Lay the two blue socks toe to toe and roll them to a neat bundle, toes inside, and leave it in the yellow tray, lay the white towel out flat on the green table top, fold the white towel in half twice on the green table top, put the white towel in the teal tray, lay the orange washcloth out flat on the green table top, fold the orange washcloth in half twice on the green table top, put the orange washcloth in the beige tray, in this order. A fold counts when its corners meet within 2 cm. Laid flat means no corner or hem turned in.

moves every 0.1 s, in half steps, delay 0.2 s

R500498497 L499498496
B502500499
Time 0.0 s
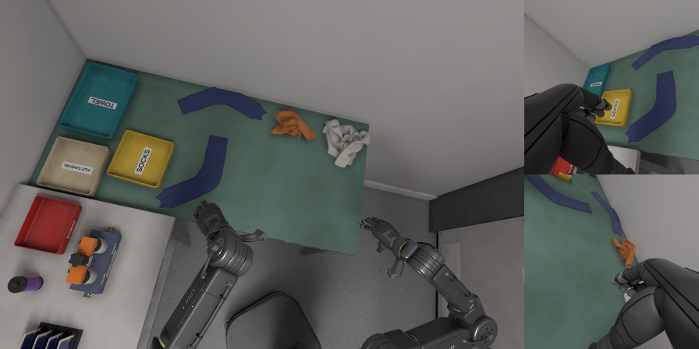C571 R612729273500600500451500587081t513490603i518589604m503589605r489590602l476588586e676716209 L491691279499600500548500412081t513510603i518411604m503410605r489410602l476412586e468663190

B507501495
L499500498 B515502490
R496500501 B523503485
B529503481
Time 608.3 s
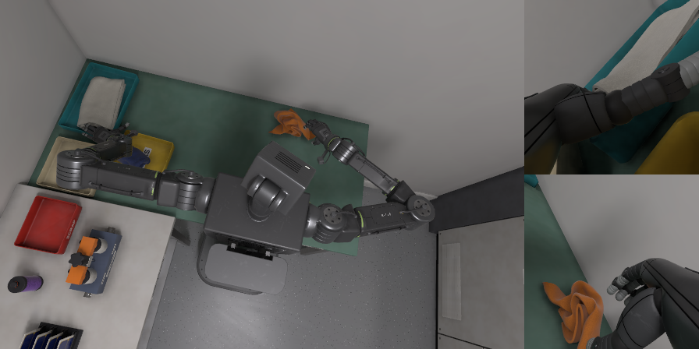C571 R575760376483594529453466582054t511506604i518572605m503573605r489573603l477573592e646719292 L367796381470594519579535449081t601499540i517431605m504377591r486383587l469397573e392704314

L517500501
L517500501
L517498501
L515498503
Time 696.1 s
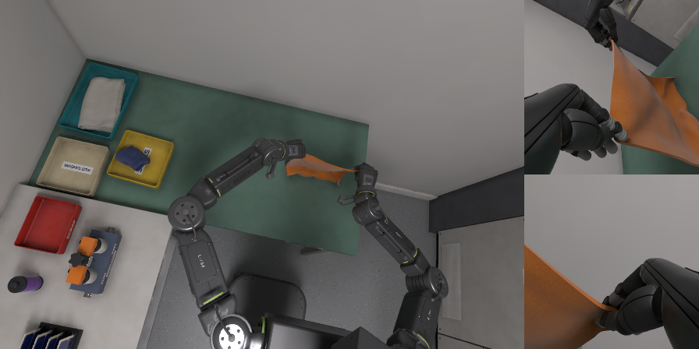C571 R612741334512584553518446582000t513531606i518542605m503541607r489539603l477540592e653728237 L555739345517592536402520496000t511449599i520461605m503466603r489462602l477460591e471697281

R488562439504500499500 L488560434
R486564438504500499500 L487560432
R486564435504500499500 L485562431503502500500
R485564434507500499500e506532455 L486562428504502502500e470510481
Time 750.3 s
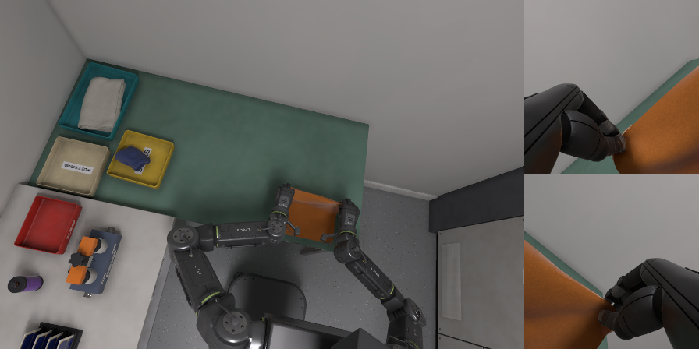C571 R605766307512583555520444580000t513536603i518549605m503548604r490544603l477546592e648753210 L554764320519582554475557421000t512467605i515464603m504457606r490462602l477460592e464733265

R490518461 L486518456507500499500
R490520461507498499500 L486522456507500499500
R491524462507498499500 L489524457507500496500e490514479
R493526461509498498500 L489526457507498496500
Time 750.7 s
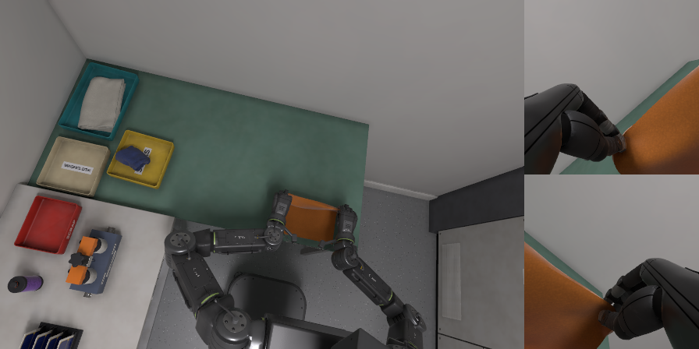C571 R603768301512581558519441579000t513536603i518549605m503548604r490544603l477546592e648755205 L552767314519580556476559423000t512467605i515464603m504457606r490462602l477460592e462735262

R492530460510498499500 L489530457509498495500
R490532461510498499500e501504465 L490532458509500495500
R490534461511498501500 L492534457509500495500e493528464
R490536461510498499500 L492536457509500495500e493534456
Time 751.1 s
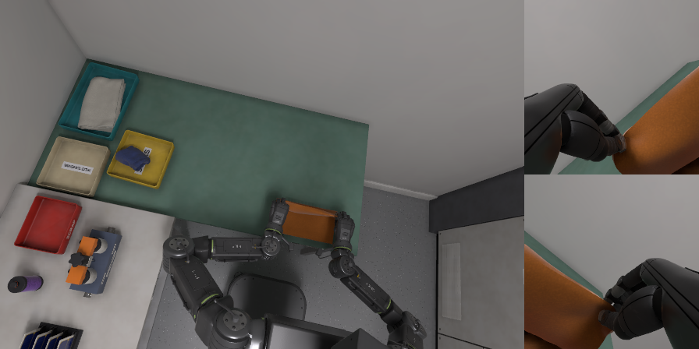C571 R602772296512578561517438576000t513536603i518549605m503548604r490544603l477546592e648756199 L550771307521578560477563426000t512467605i515464603m504457607r490462602l477460592e460738258

R491536462510498499500 L492534460509500495500e495538449
R491534465510498499500 L491534462509500498500e495538449
R494534466509498498500 L491532465509500498500
R494534466509498498500 L490534467509500498500
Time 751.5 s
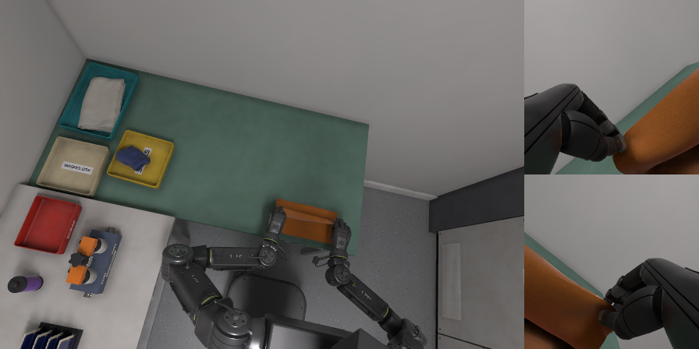C571 R600778290511575566517433573000t513536603i518549605m503548604r490544603l477546592e648757193 L549776301523574563479567429000t512467605i515464603m504457607r490462602l477460592e459743252

R495536467509498498500 L491534468509500498500e499524462
R495536470507498499500 L493534467509500498500
R496526477 L495524475e501520465
hold
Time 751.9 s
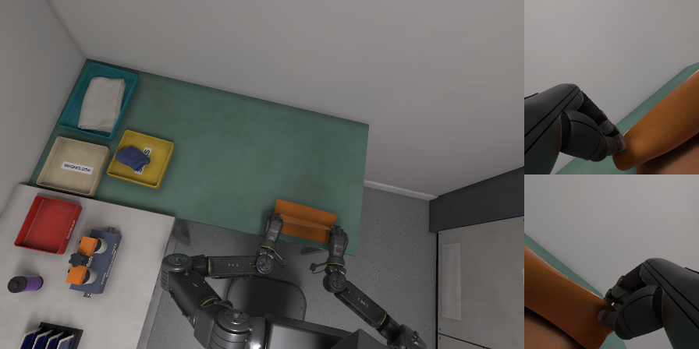C571 R599783285511571569515430569000t513536603i518549605m503548604r490544603l477546592e647758188 L547782296524571567480571432000t512467605i515464603m504457607r490462602l477460592e458747245

hold
hold
hold
hold
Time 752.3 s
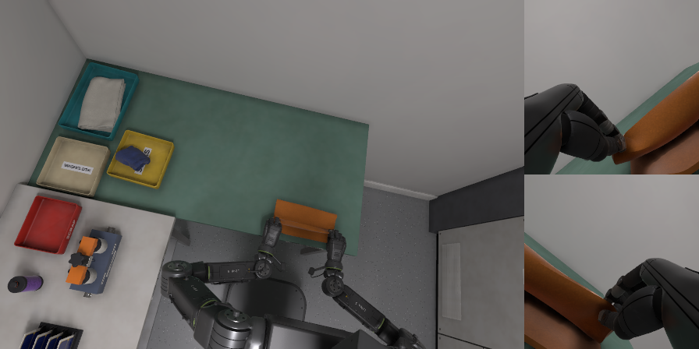C571 R598787282511570571515428568000t513536603i518549605m503548604r490544603l477546592e646758186 L547785293524569568480573434000t512467605i515464603m504457607r490462602l477460592e459750241

R500506494503500500500 L499506493502498499500
R499512490 L497514487
R498518486504500499500 L496520483502496499500
R497520484 L497522481503496500500e506516479
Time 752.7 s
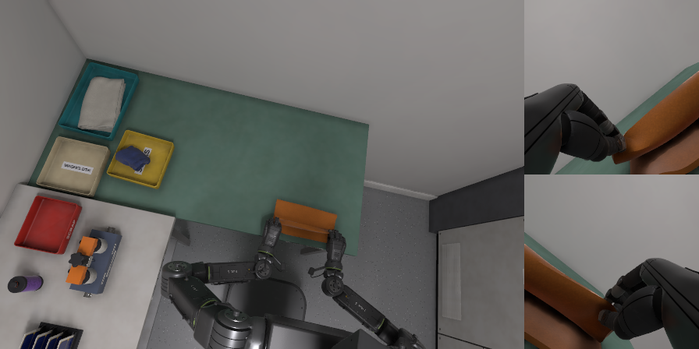C571 R598787282511569571515428568000t513536603i518549605m503548604r490544603l477546592e646758186 L546785293524569569481573434000t512467605i515464603m504457607r490462602l477460592e459750240

R497520484 L496522483504496499500
R497518484503500500500 L496520483e505516469
R497516484 L494516481504496499500
R495514485504500499500 L494514481e502514469
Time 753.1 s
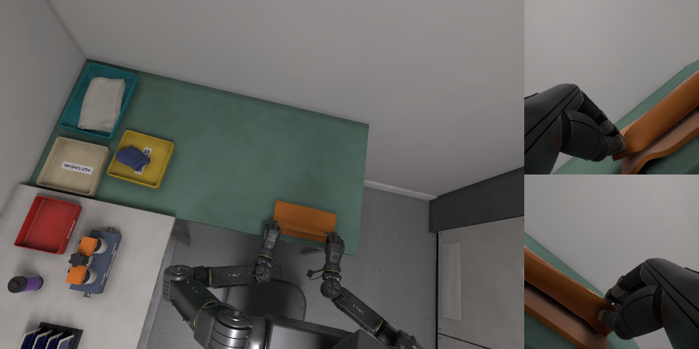C571 R598790280511568572514427567000t513536603i518549605m503548604r490544603l477546592e646758185 L546789290523567570483574435000t512467605i515464603m504457607r490462602l477460592e460752238

L495510485
L498504491
R499502496
hold
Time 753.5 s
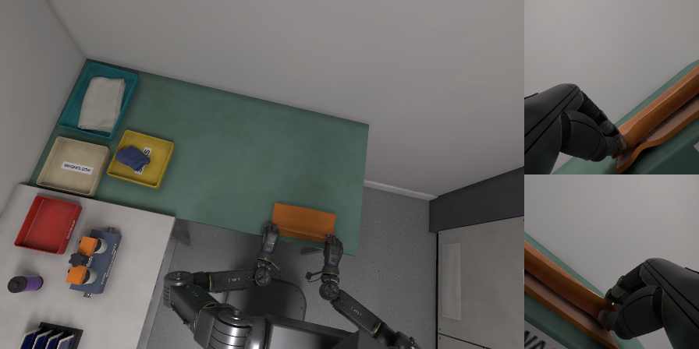C571 R598792278512567574514426565000t513536603i518549605m503548604r490544603l477546592e645759183 L545791288522566572484575436000t512467605i515464603m504457607r490462602l477460592e460754233

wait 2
R500496500t501509496i500492497m500498499r499501500l499501500 L500496500t502484494i501504498m500506497r499498500l499498500
R500494500t500500499i500499499m500503500r499506500l499506501 L500494503t501495497i502495501m499498498r499490501l499494501
R501494502t499489502i500506500m500508501r500513500l499509500 L500492503t500508499i502483502m499488499r499483500l498482501
R501494502t499486502i499508500m500509501r500510500l500511500 L501492504t500513500i501481502m500486500r500484500l499483500
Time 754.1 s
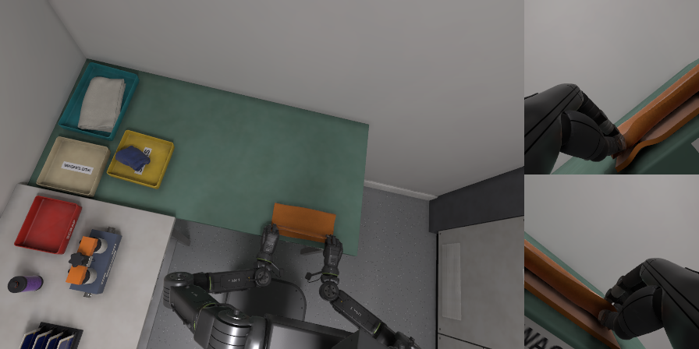C571 R597793278512567574514426565000t513536603i518549605m503548604r490544603l477546592e645759183 L545791288522566572484575436000t512467605i515464603m504456607r490462602l477460592e460754233

R501494504t499486502i500508500r500509500 L501492504t500515501i501481501m501488499l501489499
R501492504t500493501i500504500l501506500 L500494506t500508501i501486500m501493499r501494500l501495499
Ri500501500 Li501490500m501497498l501497499
hold
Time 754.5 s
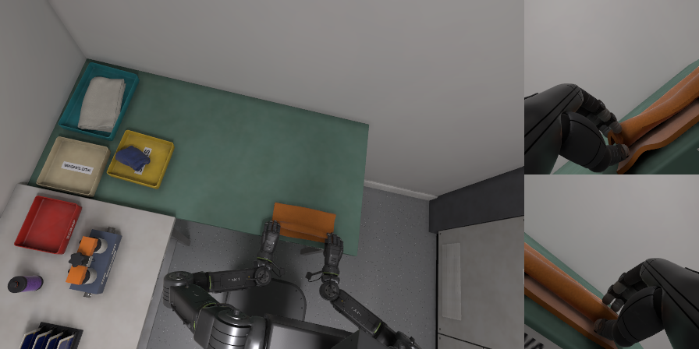C571 R598792279512567574514426565021t512523604i518557605m503557605r489556603l476557592e645759184 L545790289522566572484575436020t513477604i517446605m503442606r489445602l476443593e460754233

Lt500499500m500501499
Lt500492498i499500500m499500500r500501500l500501500
Lt501483496i499506499m500503500
Lt502476492i499512498m500506499
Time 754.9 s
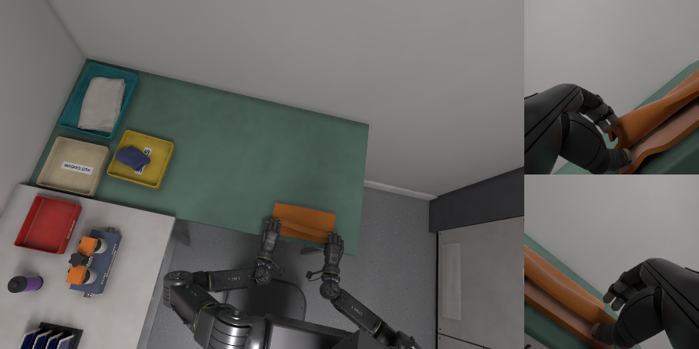C571 R598791279512567574514426565025t512521605i518558605m503558606r489558603l477560592e645759184 L545790289522566571484575436029t513479605i518437605m504439604r490442603l477440592e460754233

Lt503476490i499514497m500507499
Lt499514503i500500501m500501501r500499500l500499500
Lm500498502
Lt498525507i501493503
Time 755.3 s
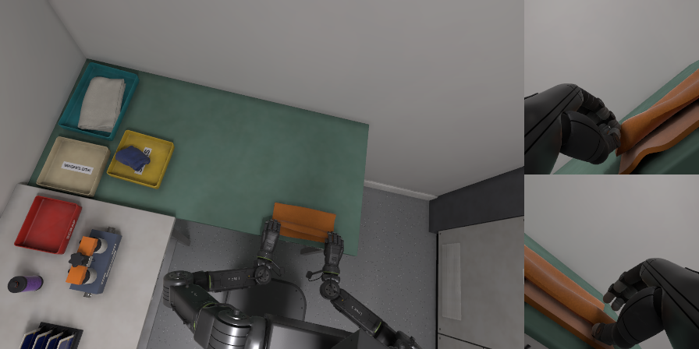C571 R598791279512567574514426565025t512520605i518558605m503558606r489558603l477560592e645759184 L545790289522566572484575436000t515455597i517449603m503445604r490443602l476441592e460754233

Lt499510502i501495502
Li500498500
Li500501500
Li500499499m500498500r500498500l500499500
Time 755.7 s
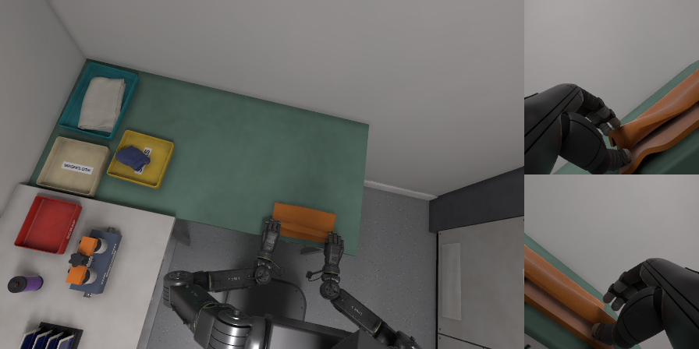C571 R598791279512567574514426565025t512521605i518558605m503558606r489558603l477560592e645759184 L545790289522566572484575436026t512480605i518441606m503442606r490442603l476440592e460754233

Li500485500m500487500r500486500l502494501
Li500481500m500486501r500483501l503491500
Li500483500m500485500r500483500l502491499
Li500490499m500487499r500489499l500491499
hold
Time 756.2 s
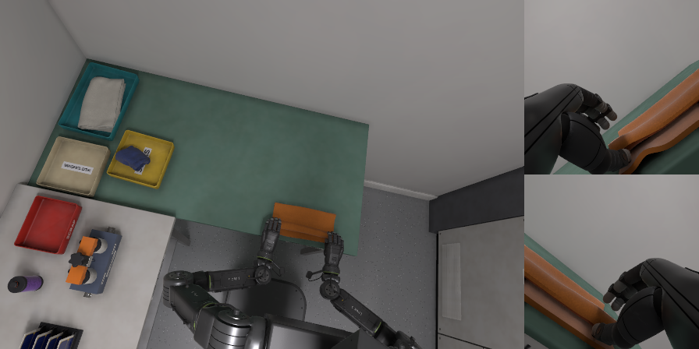C571 R598791279512567574514426565025t512521605i518558605m503558606r489558603l477560592e645759184 L545790289522566572484575436039t512480605i518426606m503430606r490427603l479433592e460754233

Lt500499500l499495500
Lr500499500l499495499
Ll499494498
Ll499495498
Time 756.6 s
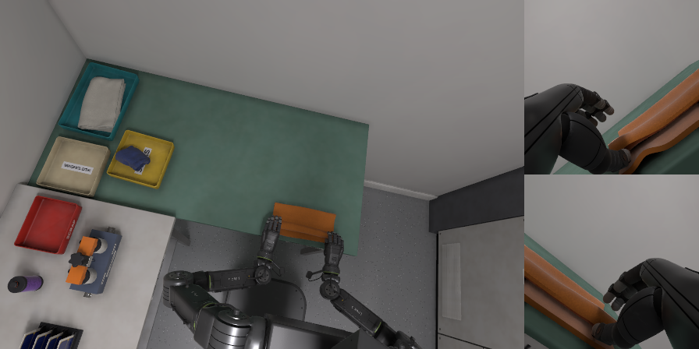C571 R598791279512567574514426565025t512521605i518558605m503558606r489558603l477560592e645759184 L545790289522566572484575436048t512479605i518419605m503419605r490419602l478424591e460754233

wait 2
R499492496 L506498498500502500500
R499486493 L511498498500504500500
R502480490 L516498500
R505476490 L517498501500506500500
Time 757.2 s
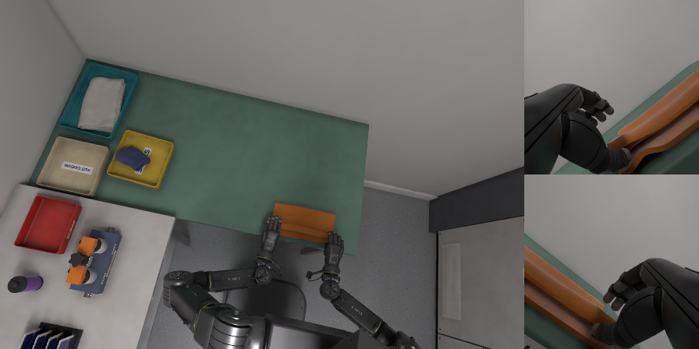C571 R598791279512567574514426565025t512520605i518558605m503558606r489558603l477560592e645759184 L545790289523566571483575436047t512479605i518419605m503419605r490419602l477420590e460754233

R513472494493492501500 L518498506502508499500
R521466497487484500500 L518498508503510500500
R533462501483478502500 L517498514503510500500
R541460505480476501500 L518500518503510500500
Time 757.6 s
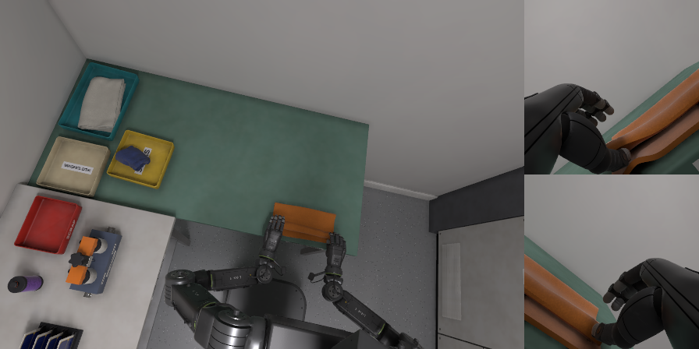C571 R599787278510568572513427567025t512520605i518558605m503558606r489558603l477560592e647757183 L548790290525566571481575437047t512479605i518419605m503419605r490419602l477420590e461755234

R546460508480474501500e581424515 L518500518501510502500
R549460511480474501500 L519498513503510503500
R551462517477470498500 L521498509504514502500
R551466522476464494500 L524498503503518500500
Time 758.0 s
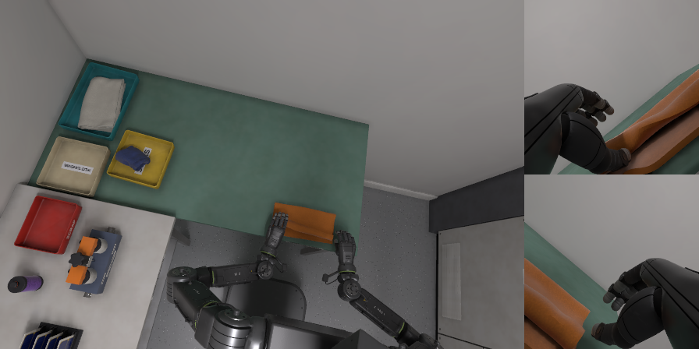C571 R605782279501576565504435576025t513521605i518558605m503558606r489559603l477560592e658748183 L552790293529565570478576439047t512479605i518419605m503419605r490419602l477420590e462754236

R552468529475460492500 L528498499503520500500
R554472535474458491500 L534498497503520500500
R559472544474458491500 L539498493503520500500
R559472547475460492500 L539500490503520500500
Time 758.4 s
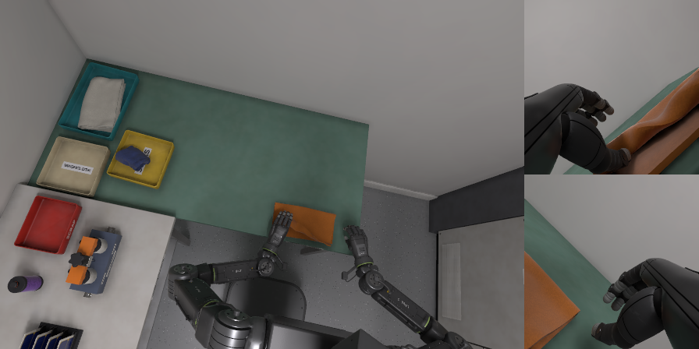C571 R613777282491584554486446583025t513521605i518558605m503558606r489559603l477560592e670734187 L556790293534564568471577442047t512479605i518419605m503419605r490419602l477420590e463754239

R545476537483472496500 L528500492
R527482522 L515498495500510500500
hold
L500498497500502500500
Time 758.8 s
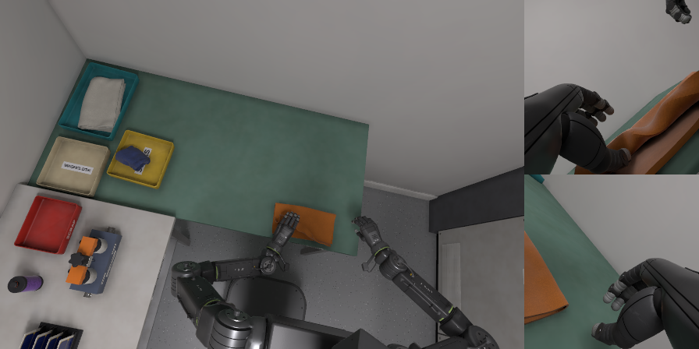C571 R621774289485590540468457584025t513520605i518558605m503558606r489559603l477560592e677719194 L562790292540564566466577446047t512479605i518419605m503419605r490419602l477420590e465754240

hold
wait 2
R499500498
hold
R499500498 L497498500
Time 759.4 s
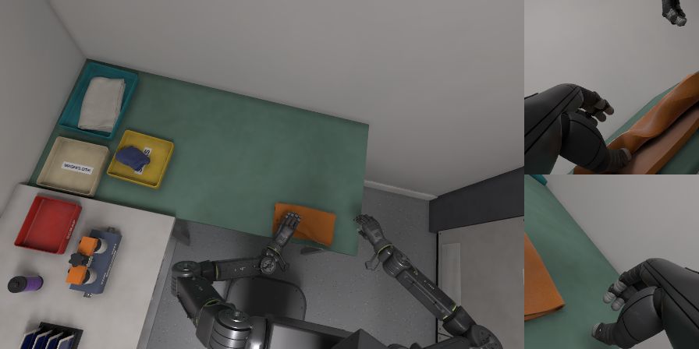C571 R622773289485591539466458584025t513520605i518558605m503558606r489559603l477560592e677717195 L562790292541564565465577447047t512479605i518419605m503419605r490419602l477420590e465754241

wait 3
R495498504497492497500t500499500i500501500m500502500r500501500l500502500 L494500487
R494498511493484495500t500493500i500507500m500507500r500507500l500507500 L490498477
R492498518491478492500m500508500l500508500 L487496469
R492498518489476491500i500506500 L484492472500502500500e482490494
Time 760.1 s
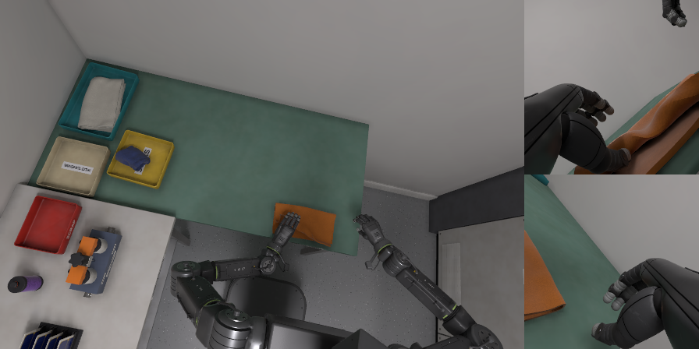C571 R622774290485591538465459584026t513520605i518559605m503559606r489559603l477561592e677717196 L562789291541564565465577447047t512479605i518419605m503419605r490419602l477420590e465754241

R492498518489476491500l500502500 L482482476494508505500
R493500516488476492500i500501500 L479470481488516510500
R492500515488476492500 L473456487485520513500
R492500515489474491500 L469444492482524513500
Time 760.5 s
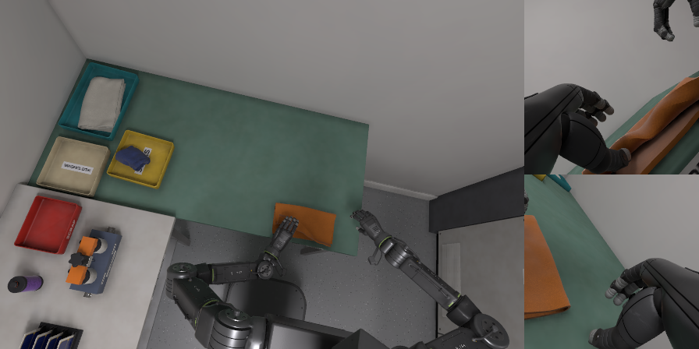C571 R620774292484594531452465581039t512514605i518566605m503566606r489565603l477568592e678711203 L559788287542565563463576446047t512479605i518419605m503419605r490419602l477420590e462753239

R492500515489476491500 L466444495480524514500
R495500512489478491500 L469448498480524514500
R501498507492484494500 L477462498486518512500
hold
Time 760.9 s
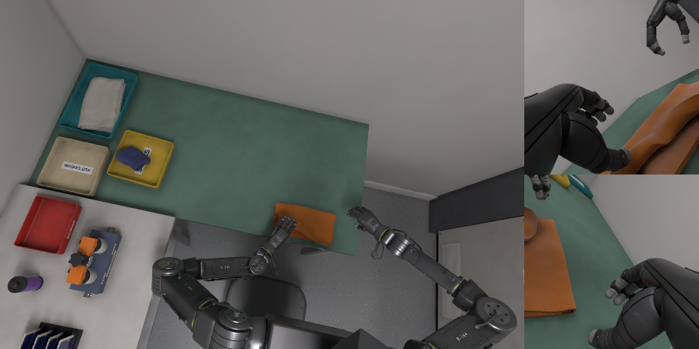C571 R618775295484596523440472575040t513514605i518566605m503566606r489565603l477568592e676700215 L555780286543574551450567444047t512479605i518419605m503419605r490419602l477420590e453744243

R504498499 L495490497
hold
hold
hold
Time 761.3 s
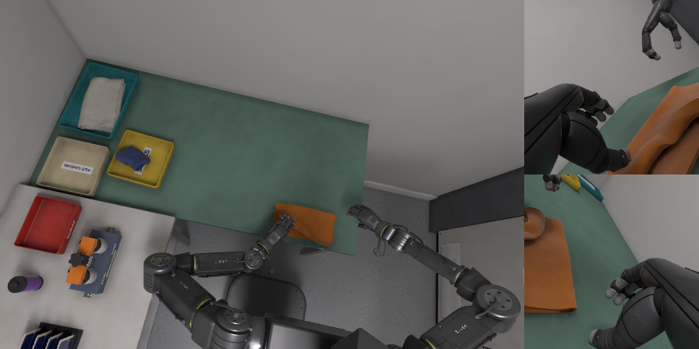C571 R619774295485597520435475572040t513514605i518566605m503566606r489565603l477568592e673689223 L553777286543578545444562445047t512479605i518419605m503419605r490419602l477420590e448737245

R494502502497492497500 L490494506495512507500t500508500i500504500m500503500r500502500l500503501
R492502507495484494500e471468543 L482488513490524516500i500509500m500509500r500508500l500508502
R489502509491478492500e466468550 L474484522487534525500i500513500m500512500r500511500l500512502
R488504508489476491500e468478543 L472484529484538527500i500511500m500512500r500511500l500504500
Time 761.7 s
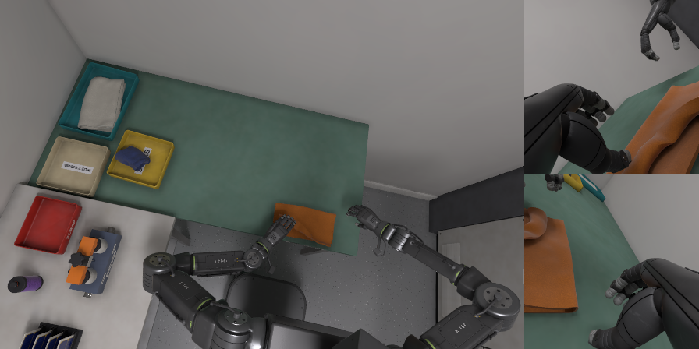C571 R619775296485597519434476571040t513514605i518566605m503566606r489565603l477568592e672688225 L552777286543580542442560446049t512482605i518421605m503421605r490420602l477422591e448736246

R487506503489478491500 L473484536482540528500t501490498i500504500m501500500r500504500
R487508500492480491500 L476484542482540528500t500501500i500501500m500501500r500501500
R487506500495480491500 L478482545484540527500t501497500i500503500m500502500r500503500l500502500
R486508499495480491500 L481484545484540527500t500506501i500502500
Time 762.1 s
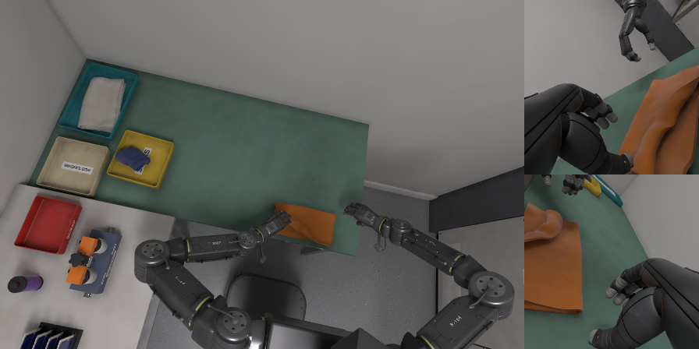C571 R617776297487598512424483563040t513514605i518566605m503566606r489565603l477568592e667684232 L548776290537589527423545455038t513482604i518432605m504430605r490431602l477429592e445723253

R487510500495480491500 L484486546484540527500m500503500
R487510500495480491500 L485488547485536529500
R487510500495482491500 L484490546491530529500
R489510499496484493500 L484492543494526526500e595382558
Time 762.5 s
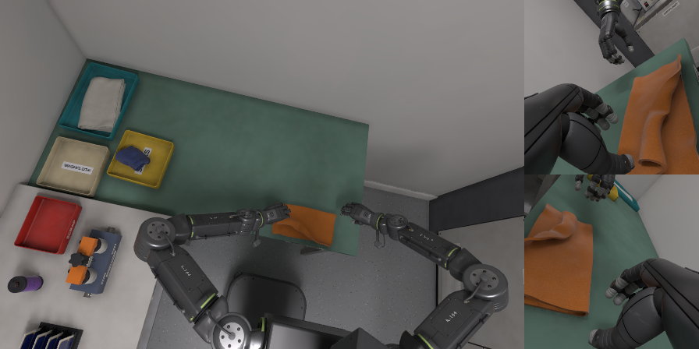C571 R615777297491599508417488555040t513514605i518566605m503566606r489565603l477568592e663683236 L546774296529595511409531472040t513486605i518434605m504434605r490434602l477432592e449704266

R487510498496484493500 L486500536498524525500e579422540
R486510499496484493500 L489508530498526525500e570454532
R483512499496482493500 L492518528498526528500e566474530
R484512500496482493500e477510525 L496522530498526528500
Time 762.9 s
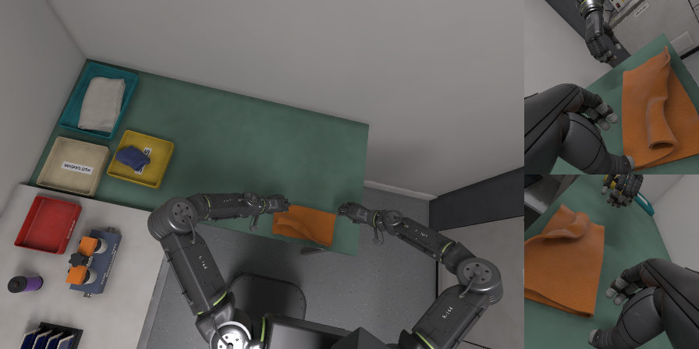C571 R613779297494600505412493547040t513514605i518566605m503566606r489565603l477568592e660683240 L544774302517598504403518485040t513487605i518434605m504434605r490434602l477432592e463684277

R482514500496480493500 L500526531497526527500
R483516499496480493500 L505528533498528525500
R486512499496484493500 L505524527500524521500
R490508498 L504516517
